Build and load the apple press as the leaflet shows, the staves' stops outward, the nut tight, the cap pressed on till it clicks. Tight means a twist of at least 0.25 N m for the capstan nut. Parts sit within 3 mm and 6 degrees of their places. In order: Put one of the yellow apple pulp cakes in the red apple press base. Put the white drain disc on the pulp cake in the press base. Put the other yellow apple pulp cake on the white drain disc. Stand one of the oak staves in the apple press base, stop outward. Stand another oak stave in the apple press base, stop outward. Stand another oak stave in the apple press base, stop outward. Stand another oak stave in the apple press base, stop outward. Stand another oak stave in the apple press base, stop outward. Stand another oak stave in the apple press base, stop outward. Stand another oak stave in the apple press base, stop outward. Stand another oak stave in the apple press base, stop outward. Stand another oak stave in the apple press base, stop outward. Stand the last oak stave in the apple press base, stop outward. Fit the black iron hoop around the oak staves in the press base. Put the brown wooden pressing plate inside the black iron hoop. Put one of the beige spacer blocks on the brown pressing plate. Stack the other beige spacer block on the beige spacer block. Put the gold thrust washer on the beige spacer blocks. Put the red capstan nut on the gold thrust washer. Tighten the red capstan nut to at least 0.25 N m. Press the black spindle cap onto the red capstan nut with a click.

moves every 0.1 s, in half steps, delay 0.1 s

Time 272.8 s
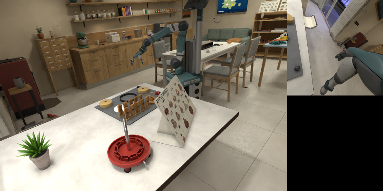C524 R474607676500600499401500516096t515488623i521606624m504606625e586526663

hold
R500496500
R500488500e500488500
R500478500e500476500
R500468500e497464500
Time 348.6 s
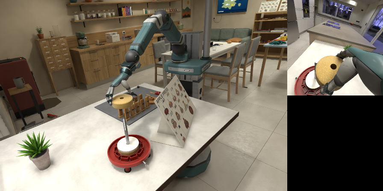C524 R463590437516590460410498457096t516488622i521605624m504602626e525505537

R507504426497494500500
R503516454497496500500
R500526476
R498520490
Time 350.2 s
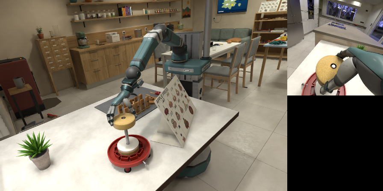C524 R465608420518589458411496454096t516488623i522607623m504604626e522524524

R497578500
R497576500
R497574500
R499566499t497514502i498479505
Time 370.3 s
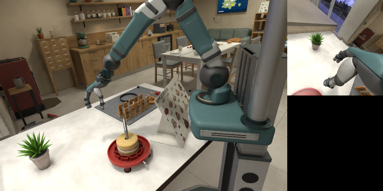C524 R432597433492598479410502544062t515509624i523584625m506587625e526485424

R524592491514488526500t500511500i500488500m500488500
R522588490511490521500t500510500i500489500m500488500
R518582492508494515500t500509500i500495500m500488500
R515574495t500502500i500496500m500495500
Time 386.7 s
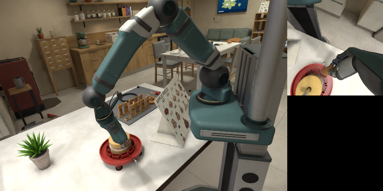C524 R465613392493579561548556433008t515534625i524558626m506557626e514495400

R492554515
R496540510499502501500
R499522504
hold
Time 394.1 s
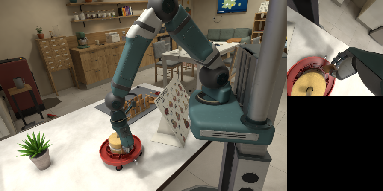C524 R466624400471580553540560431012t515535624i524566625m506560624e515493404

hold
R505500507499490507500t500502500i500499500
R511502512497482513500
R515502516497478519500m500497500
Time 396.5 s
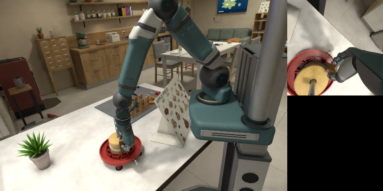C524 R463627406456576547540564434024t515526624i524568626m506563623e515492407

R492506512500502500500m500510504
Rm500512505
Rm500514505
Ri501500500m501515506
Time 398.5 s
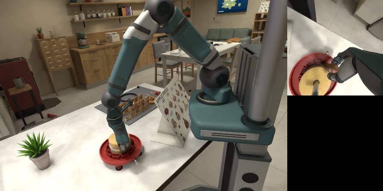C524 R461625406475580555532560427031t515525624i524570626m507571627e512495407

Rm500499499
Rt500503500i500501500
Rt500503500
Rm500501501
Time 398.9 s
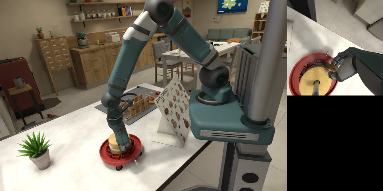C524 R461626406476580555532560427024t515530624i524569625m506568625e512495407

Rt500503501i500502501
hold
Rt500504500
Rt500506499i500501500
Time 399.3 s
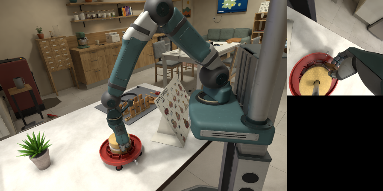C524 R461626406476580555533560427021t515532625i524569625m506568625e512495407

Rt500506499
Rt500504500
Rt500503500
Rt500503500
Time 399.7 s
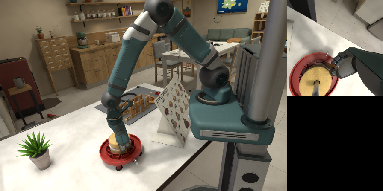C524 R461626406476580555533560427015t516538624i524569625m506567625e512495407

Rt500503500
Rt500499500m500500501
Rt500504498i499497499m500497499
Rt500509496i499495499m500495498
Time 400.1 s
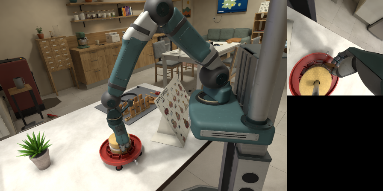C524 R461626406476580555533560427014t516539624i524570625m506567625e512495407

Rt501512495i499494499m500495498
Rt500508497i500496499m500496499
Rt500505498m500497499
hold
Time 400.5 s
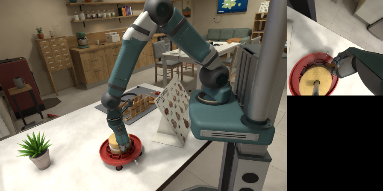C524 R461626406476580555533560427011t516541623i524568625m506566624e512495407

Ri500497500
hold
hold
Rt500505499i499498500m500498500
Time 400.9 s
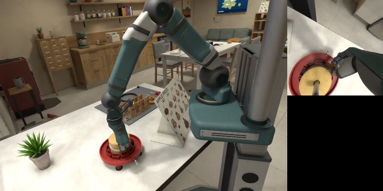C524 R461626406476580555532560427011t516541623i524568625m506566624e511495407

Rt500504499
R501500499500498500500t500503499i500499500
R502500494m500499500
R506496487500496500500
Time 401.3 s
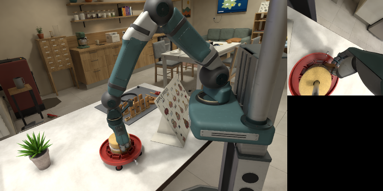C524 R461626406475580555533560427012t516540624i524568625m506566625e512495407

R511492478500494500500
R516490466500490500500m500498499
R520490459500486500500
R515494471t500501500
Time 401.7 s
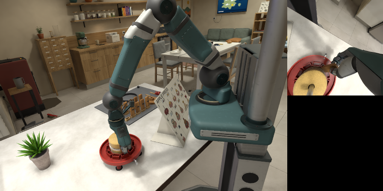C524 R464624400472580553537560429011t516541623i524568625m507566625e514494405

hold
R500500500
hold
hold
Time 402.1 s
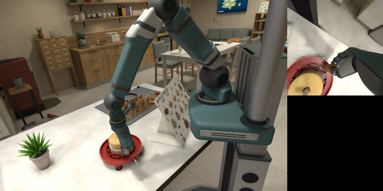C524 R465624397471580553539560430011t515541624i524568625m507566625e515493403

hold
R494502510502498494500
R487504518502498489500
R484506521503498487500
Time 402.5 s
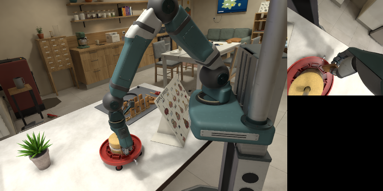C524 R464624399473580553541560431011t515541624i524568625m507566625e514493403

R487508518503498487500
R494510510502498491500
R499512501
R502508494
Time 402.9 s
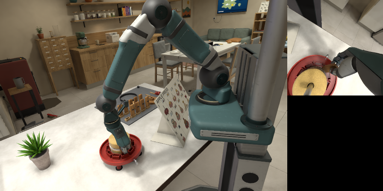C524 R462626402478581554547557433011t515541624i524568625m507566625e509497404

R504504490500498500500
R498502490
R493502493500498500500
R493504499
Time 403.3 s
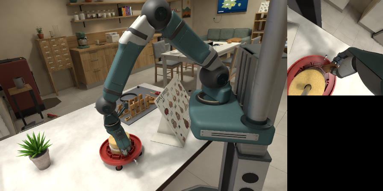C524 R462627400477581554547557433011t515541624i524568625m507566625e509498403

R496506504m500499500
R499504507500502500500t500501500
R501502508t500499500i500501500m500501500
R502500510500504500500t500497500i500504500m500504500
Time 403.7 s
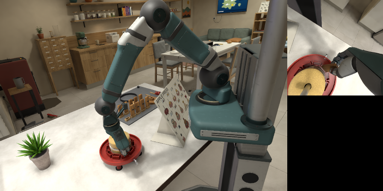C524 R461628401478581554547557433011t515540624i524568625m507566625e508499403

R502500513t500499500i500501500m500501500
R503502518500504500500t500498500i500503500m500503500
R501502520500504500500t500497500i500503500m500504501
R500504518500504500500i500504500
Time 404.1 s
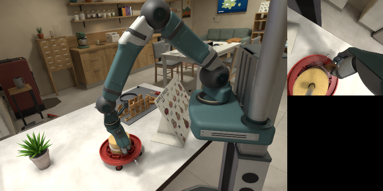C524 R462627403479581554545557432015t515538624i524570625m506565623e508498404

R498506514500504500500m500507503
R495508512500504500500i500498500m500509504
R494510510500504500500i500494500m500510505
R495512509i500494500m501512505
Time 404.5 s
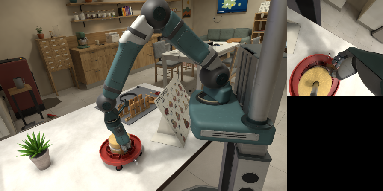C524 R462627406480581555544558431019t515534624i524572625m506564621e508498406

R496514507t500503499i500496500m501513506
Ri500497500m501515507
Rt500505499m500517508
Rt500506499m500518508
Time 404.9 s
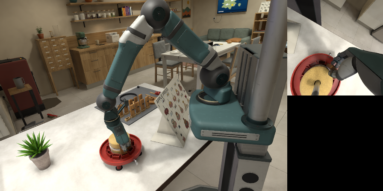C524 R461627407480581555543558431018t515533624i524568625m507564621e508498407

Ri499497500m500520509
Rt500507498m501521508
Rm501522508
Rm501523508
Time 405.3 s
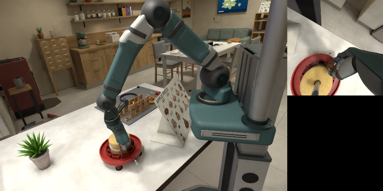C524 R462626407480581555543558431016t515535624i524567626m506565622e508498407

Rt501506498i499498499m501524508
Rt501507498i499496499m501522508
R497516500500504503500t500495499i499501499m500527507
R499514499498508509500t500492499i500502499m500528506
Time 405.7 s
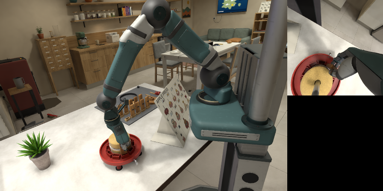C524 R462626407480581555543558430015t516536624i524566625m507566623e509498407

R498512496498510511500t500490499i500502499m500529506
R500510497497510513500t500492501i500501500m500529506
R497510500499508510500m500526505
R496512504499504504500m499524504
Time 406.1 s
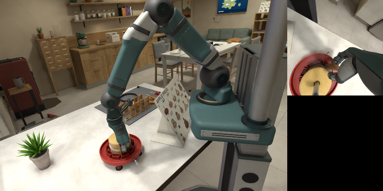C524 R462625406476580555533560427032t515526623i524571625m507575625e511495407

R495512506
Ri499496499m499521503
Ri499497499m499519503
Rt500503501i499498500m500504501
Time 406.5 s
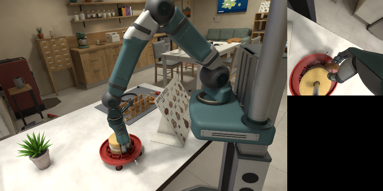C524 R462625405476580555532560427035t515525624i524573625m507577626e512495407

Ri500499500m499500500
Rt500503500i499500500m500499500
Rt500505500i500501500
Rt500505500
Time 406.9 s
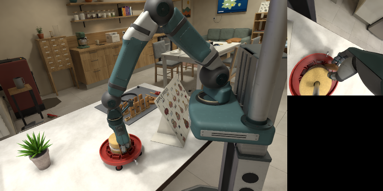C524 R462626406476580555532560427028t515528625i524570625m506572624e512495407

hold
Rt500505500
Rt500505500
Rt499505500
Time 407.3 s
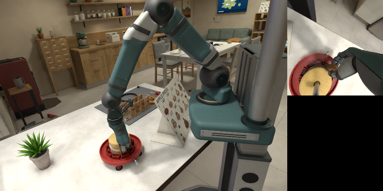C524 R462626406476580555532560427022t516533625i524570625m506572624e512495407

Rt499505500
Rt500505500
Rt500505500
Rt500502499i500500501m500501501
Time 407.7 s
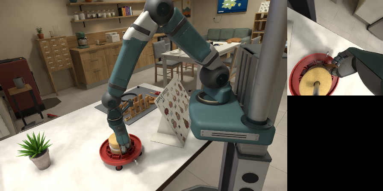C524 R462626406476580555532560427016t515540625i524570625m506572624e512495407

Rt500505498i500498500m500499501
Rt501509496i499496499m500497500
Rt501513495i499495499m500496500
Ri499495499
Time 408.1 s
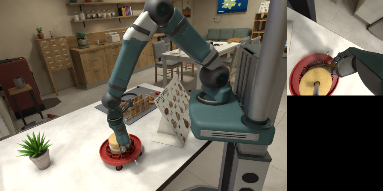C524 R462626406476580555532560427010t515543623i524567625m506569623e511495407

Rt501510496m500497500
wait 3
Rt501508497i499497499m500498500
R499506501500498500500t501507498
R501506499i500498500m500499501
R504500490500496500500t501507498
R509496481500494500500t501506498
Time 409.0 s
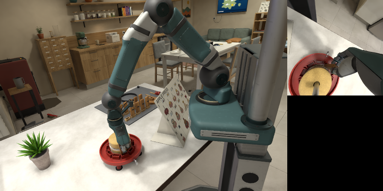C524 R462626405476580555533560427010t515543624i524567624m506569623e511495407

R516492466500490500500t500503499
R522490458500488500500t500501499i499498499
R515494471500490500500i499497499
R504498490t500502500
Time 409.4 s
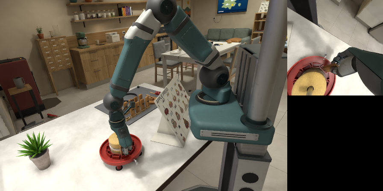C524 R465625399472580553538560430010t515544623i524568625m506570625e514494403

Ri500498500
hold
hold
Rt501504499
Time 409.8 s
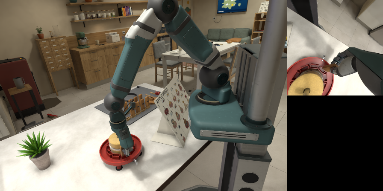C524 R465625398471580553539560430010t515543624i524567625m506569625e515493403

R500500503500502500500
R495502509501508499500m500498499
R491502516501516496500t500503499
R487502521502520494500
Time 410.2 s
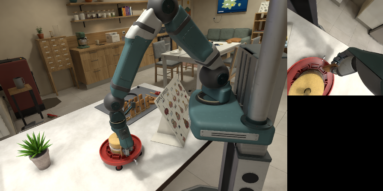C524 R465625398473580554538560429010t515544624i524568625m506569625e514494403

R488504519502518494500
R492508512
R497512503500504500500
R501508496500500500500
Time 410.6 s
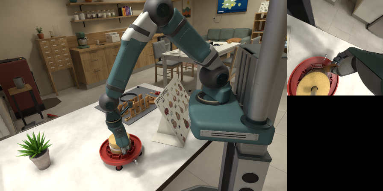C524 R463626402482580557532560426010t515543624i524568625m506569624e511496405

R502504491500498500500
R498500490
R494502492500498500500
R493504496
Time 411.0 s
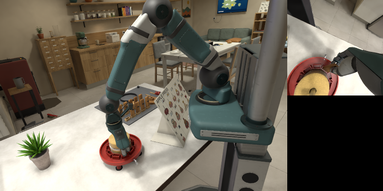C524 R463627401482580557532560426010t515543624i524568625m506569624e510497404

R496506502500500500500
R499504504
hold
hold
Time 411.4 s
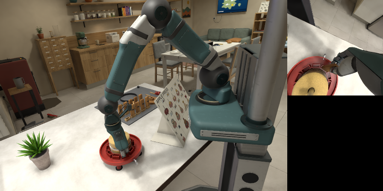C524 R462628401482580557532560426010t515543624i524567625m506569624e509497403

Rt500504498i500497499m500498499
Rt500504499i500498500
R502502504t500501500i500499500m500499500
R502502507500502500500t500499500i500502500m500502500
R501502511500504500500t500497500i500504500m500504501
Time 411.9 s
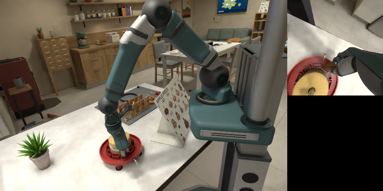C524 R462628401482580557532560426010t515543624i524567625m506569624e509497404

R501500514500504500500t501500500i500501500m500501500
R503500518500504500500t500498500i500502500m500502500
R501502520500504500500t500497500i500504500m500504501
R500502516500504500500i500505500m500506501
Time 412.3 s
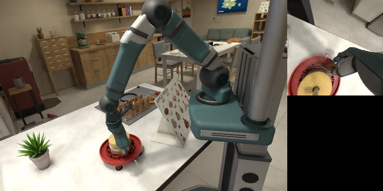C524 R463628404484580558530560425014t515540624i524569625m506569623e510497405

R498504511500504500500t500497500m500507502
R496504510t500499500i500498500m500507502
R495506509500502500500i500494500m500508503
R496506507500502500500i500492500m500509503
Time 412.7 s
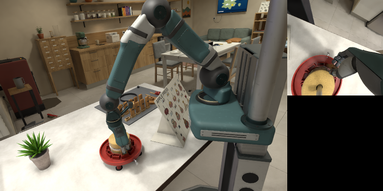C524 R463628406485580558528560425019t515538624i524572625m506571623e509497407

R498506506500502500500
R497504503t500501500m500509503
Rm500507502
Rm500506502
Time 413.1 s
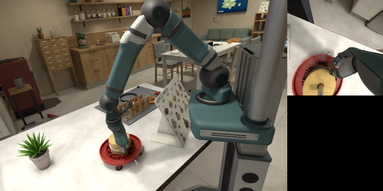C524 R462628407485580558527560425020t515537625i524567625m506577625e509497407

Ri499498499m500495499
Rt501502499i499498500m500489499
Ri499498500m500487498
Rt501495499i500502500m500493499
